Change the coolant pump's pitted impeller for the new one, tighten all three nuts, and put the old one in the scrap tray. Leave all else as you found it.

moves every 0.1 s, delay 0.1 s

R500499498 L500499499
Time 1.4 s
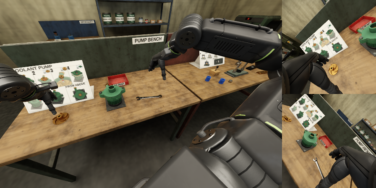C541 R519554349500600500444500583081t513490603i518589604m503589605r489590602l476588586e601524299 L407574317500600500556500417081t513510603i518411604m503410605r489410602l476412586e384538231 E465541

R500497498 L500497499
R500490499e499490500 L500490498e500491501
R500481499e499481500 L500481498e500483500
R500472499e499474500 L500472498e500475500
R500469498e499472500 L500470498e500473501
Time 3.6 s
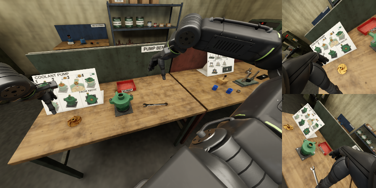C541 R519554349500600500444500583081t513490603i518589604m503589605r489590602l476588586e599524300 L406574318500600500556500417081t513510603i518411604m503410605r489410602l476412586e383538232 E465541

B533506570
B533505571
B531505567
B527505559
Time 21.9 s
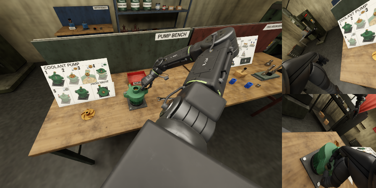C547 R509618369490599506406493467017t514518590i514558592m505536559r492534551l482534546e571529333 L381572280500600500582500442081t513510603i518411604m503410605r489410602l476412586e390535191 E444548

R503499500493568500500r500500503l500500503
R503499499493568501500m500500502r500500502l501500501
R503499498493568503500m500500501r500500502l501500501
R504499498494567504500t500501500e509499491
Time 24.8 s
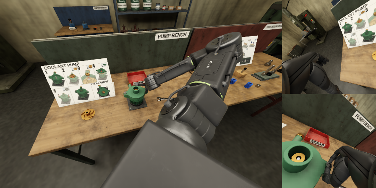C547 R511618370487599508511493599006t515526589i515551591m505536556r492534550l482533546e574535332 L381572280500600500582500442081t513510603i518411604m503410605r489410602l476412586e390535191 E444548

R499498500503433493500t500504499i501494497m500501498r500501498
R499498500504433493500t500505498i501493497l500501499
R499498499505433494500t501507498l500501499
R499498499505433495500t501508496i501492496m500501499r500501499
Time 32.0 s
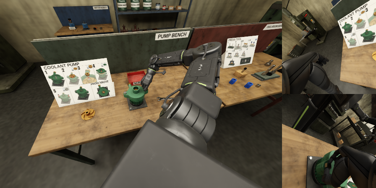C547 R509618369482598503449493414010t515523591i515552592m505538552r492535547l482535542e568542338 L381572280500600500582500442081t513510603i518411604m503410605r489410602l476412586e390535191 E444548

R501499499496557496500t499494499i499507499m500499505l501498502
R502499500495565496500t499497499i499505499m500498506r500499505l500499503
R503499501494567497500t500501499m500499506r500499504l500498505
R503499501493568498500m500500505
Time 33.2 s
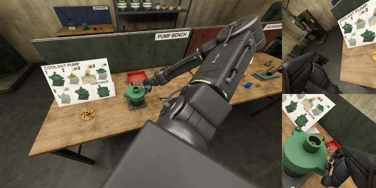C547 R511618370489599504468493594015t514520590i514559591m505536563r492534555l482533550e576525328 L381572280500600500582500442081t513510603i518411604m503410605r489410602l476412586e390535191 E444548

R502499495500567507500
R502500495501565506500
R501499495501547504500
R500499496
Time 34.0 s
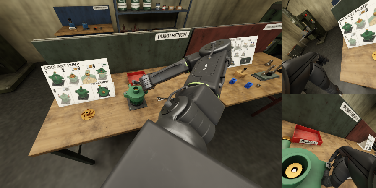C547 R511618369488598514547493588014t514521590i514558592m505536563r492534555l482533550e572541335 L381572280500600500582500442081t513510603i518411604m503410605r489410602l476412586e390535191 E444548

Rt500504500i500495500
R500499499500498500500i500495500
Ri501495500
Rt500497500
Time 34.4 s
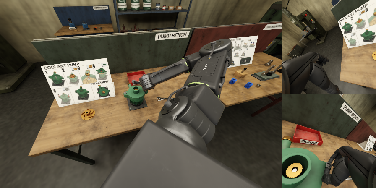C547 R511618369488598514545493589007t514525591i515552592m505536563r492534555l482533550e572540335 L381572280500600500582500442081t513510603i518411604m503410605r489410602l476412586e390535191 E444548

Rt500501499i500497498m500500499
Rt501506497i501494496m500500497r500500498l500500498
Rt501510496i502491494
Rm500500497r500500497l501500498
Rt501509496i502490495m500500497l501501498
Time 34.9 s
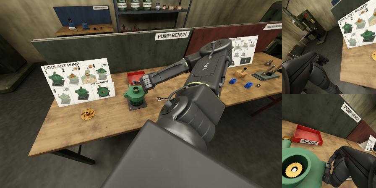C547 R511618369488598514545493589006t515525590i515551591m505536560r492534554l482533548e572540335 L381572280500600500582500442081t513510603i518411604m503410605r489410602l476412586e390535191 E444548

R500498499500497500500r500500498
R500499500500480498500m500500497r499500498l500500498
R499499501499460496500r499500498l500500498
R499499501500444494500
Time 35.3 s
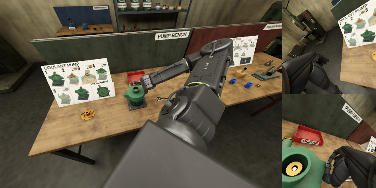C547 R511618369487598512534493594005t514526590i517550591m505536556r492534551l482534546e573536333 L381572280500600500582500442081t513510603i518411604m503410605r489410602l476412586e390535191 E444548

R499498500500436493500m500500498r500501498l500500498
R499498500502434492500
R499498499503433493500
R499498499504433494500m500501498r500501498l500501499
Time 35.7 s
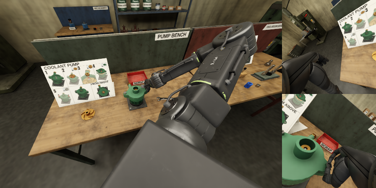C547 R510618370489599504472493596005t514526590i517550591m505536555r492534549l482534544e575526328 L381572280500600500582500442081t513510603i518411604m503410605r489410602l476412586e390535192 E444548

R499498499505433495500
R498498498506434496500
R498498498507434497500
R498498497507434498500e493517514
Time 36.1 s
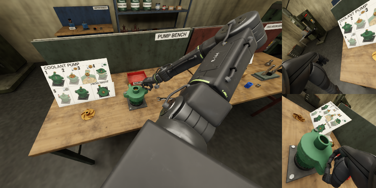C547 R510618370493600504408492538006t514526590i517550591m505537553r492535547l482535543e573522328 L381572280500600500582500442081t513510603i518411604m503410605r489410602l476412586e390535191 E444548

R499498497507434499500
R499498497507434501500
R500499497507434502500
R500499496506434504500
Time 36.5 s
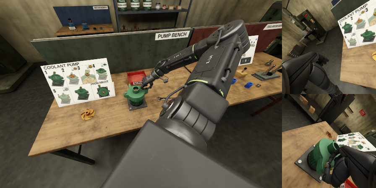C548 R509617369491599506405493471006t515525590i517550591m505537553r492535547l482535543e571528332 L381572280500600500582500442081t513510603i518411604m503410605r489410602l476412586e390535191 E444548

R500499496505437505500
R501499497503454504500
R500499498502474502500t501508496i500492496r500501500
R500499498t501503499i500497499
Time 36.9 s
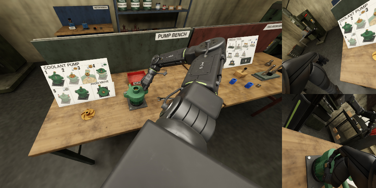C548 R509617368482598502448493415006t515526590i517550591m505537553r492535547l482535543e568541338 L381572280500600500582500442081t513510603i518411604m503410605r489410602l476412586e390535190 E444548

R500499498501498500500t500499500i501500500r500499500
R500499498500501500500i501501500r500499500
R500500498500505500500t500498500i501502500
R500500499499521499500t500497500i500502500
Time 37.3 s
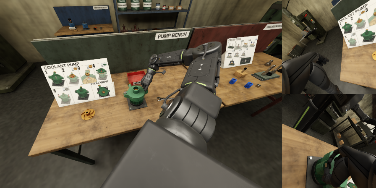C547 R509617368482598502455493411008t515524591i517551592m505537553r492535547l482535543e567543339 L381571280500600500582500442081t513510603i518411604m503410605r489410602l476412586e390535191 E444548

R500499499497542497500t499494501i499506500m500500501r500500501l500500501
R500498500495557496500t499495500i498506500m500499505r500499503
R501498500494565496500t500499500m500498506l500498504
R502499501494567497500i498502500m500499506r500499506l500499503
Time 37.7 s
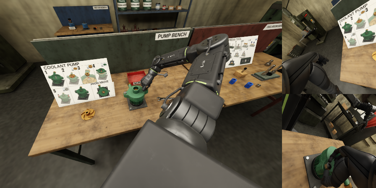C547 R509618369487599505420493441016t514518591i516557592m505537555r492534549l482535544e570532335 L381572280500600500582500442081t513510603i518411604m503410605r489410602l476412586e390535191 E444548

R503499501493568498500t500502500m500500505
R504499500493568500500l500500501
R504499500493568501500m500501502r500500502l500500501
R504499499493567503500
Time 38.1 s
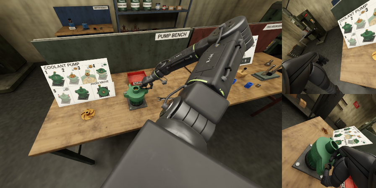C547 R509618370493600505400493506014t514520591i514558592m505536561r492534554l481533547e572524330 L381572280500600500582500442081t513510603i518411604m503410605r489410602l476412586e390535191 E444548

R504499498493567504500l501500501e509498491
R504499497494567505500m500500501l501499503e508506496
R503499497496567506500e505515503
R502499496497567507500
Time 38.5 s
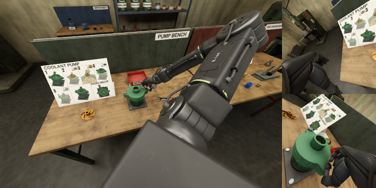C547 R510618370491600502442493581014t514521591i514558592m505537562r492533555l482533549e575523327 L381572280500600500582500442081t513510603i518411604m503410605r489410602l476412586e390535191 E444548

R502499496499567507500
R501500495500567507500
R501500495501565506500
R501500495501547504500
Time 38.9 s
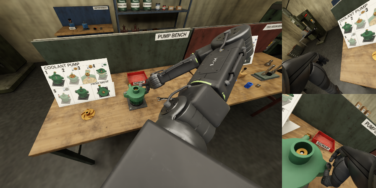C547 R511618370487599509516493598014t514521591i514558592m505537563r492533555l482532550e574535333 L381572280500600500582500442081t513510603i518411604m503410605r489410602l476412586e390535191 E444548

Rt500502500i500498500
Rt501505500i501495500
R501499499501501500500
R500499499i500495500
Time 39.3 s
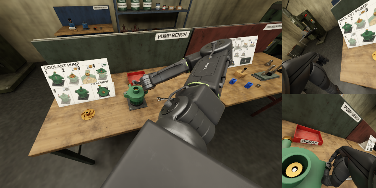C547 R512618369488598514546493589012t514522591i514556592m505537563r492533555l482532550e572540335 L381572280500600500582500442081t513510603i518411604m503410605r489410602l476412586e390535191 E444548

R500499499500498500500i500495500
Rt499497500i500495500
Rt499499499i500498499
Rt500504498i501496497m500500498r500500499l500501499
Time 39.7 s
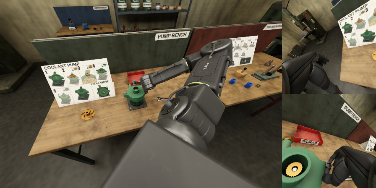C547 R511618369487598514544493589008t514524591i515551592m505537563r492533555l482532550e572540335 L381572280500600500582500442081t513510603i518411604m503410605r489410602l476412586e390535191 E444548

Rt501508496i502492495m500500497r500500497l500500498
Rt501509496i502491495l501500498
Rt501509496i502490495m500500497l501500498
R500499499500490499500t501508497m500500497r500500498l501500498
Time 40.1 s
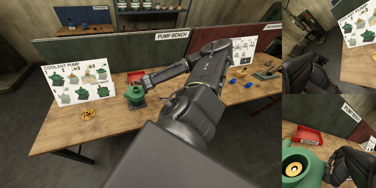C547 R511618369487598514544493589005t515526590i516551591m506537559r492533553l483533548e572540335 L381572280500600500582500442081t513510603i518411604m503410605r489410602l476412586e390535191 E444548

R499499500500470497500r500500498l500500498
R499499501500451495500i501491496m500500497r500500498l500500498
R499498500500439493500r500500498l500500498
R499498500501435492500m500500497r500500498
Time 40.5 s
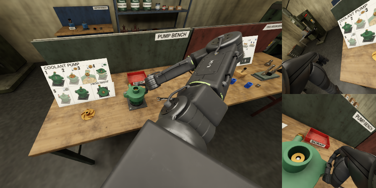C547 R511618370487599509509492599005t514526590i516550591m506537556r492533551l482533546e574534332 L381572280500600500582500442081t513510603i518411604m503410605r489410602l476412586e390535191 E444548

R499498500502433492500r500501498l500501498
R498498499503433493500
R498498499504434495500t501507497m500501498
R498498499505434496500
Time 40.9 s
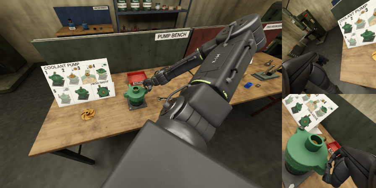C547 R510618370493600503436493577005t514526590i515550591m506537554r492534549l482534544e575523327 L381572280500600500582500442081t513510603i518411604m503410605r489410602l476412586e390535191 E444548

R498498498506434497500i501492496r499501499l500501499e493506509
R498498498507434498500
R499498497507434499500
R499498497507434500500
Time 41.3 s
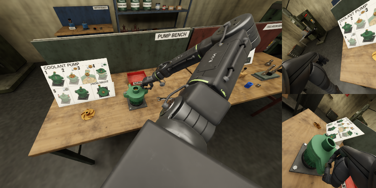C547 R509618370493600505401493509006t514525590i515550592m506538552r491535548l482535543e573523329 L381572280500600500582500442081t513510603i518411604m503410605r489410602l476412586e390535191 E444548

R499498497507434502500
R499498496506435503500r500501499
R500498496505435505500
R500498497504444505500
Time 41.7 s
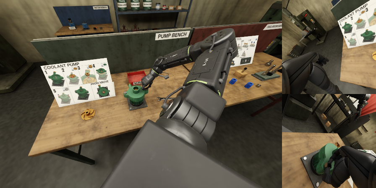C548 R509617369486599506423493436006t514525590i515550592m506538552r491535547l482535543e570533334 L381572280500600500582500442081t513510603i518411604m503410605r489410602l476412586e390535191 E444548

R500499497502464503500
R500499498501483501500t501504499i501495498
Rt500501500i500499500
R501499498501500500500t500499500i500501500
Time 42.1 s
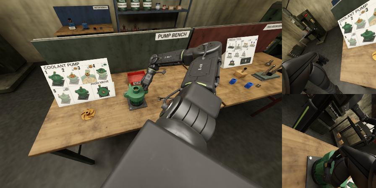C547 R509617368482598501456493411007t515525591i515550592m506538552r491536547l482535543e567544339 L381572280500600500582500442081t513510603i518411604m503410605r489410602l476412586e390535191 E444548

R500499498500502500500t500498500i500502500
R500499498500512499500t500498499i500502499
R500499499498532498500t500497499i500502499
R500499499497550496500t499494501i499506500m500499503r500500501l500499502
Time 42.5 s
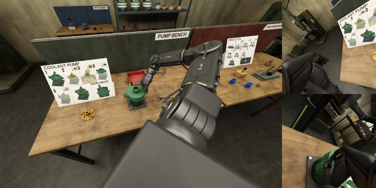C547 R509617368482598503449493414010t515523590i515552592m506538552r491536547l482535543e567543339 L381572280500600500582500442081t513510603i518411604m503410605r489410602l476412586e390535191 E444548

R501499500495562496500t499496500m500499506r500498505l500498505
R502499500494566497500t499499500m500498506r500499504l500499503e512464480
R503499501493568498500t500502500m500500505
R503499501493568499500m500500504r500500502l501500501
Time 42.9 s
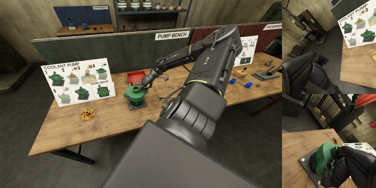C547 R509617369491599506403493476015t514519590i514558592m506536559r492534551l482533546e571527332 L381571280500600500582500442081t513510603i518411604m503410605r489410602l476412586e390535191 E444548

R503499500493568501500m500501503
R504499499493567502500l500500501
R504499498493567504500m500500501r500500502l500500501
R504499498494567505500l500500501e508501494
